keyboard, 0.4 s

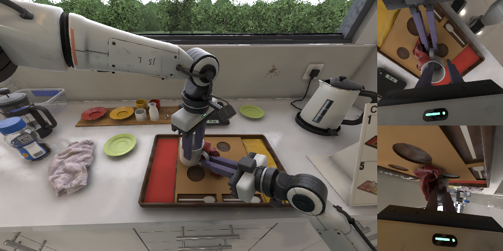R 60 397 303, -70 39 61, -66 0 -76, 14. L 13 353 312, -3 100 5, -63 2 -78, 43. Base. Head -3 39. Camera 464, 0 63 78, 100 0 0

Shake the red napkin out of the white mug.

R> x14 L> a1 f1 w5 k2 q1 l2 x1
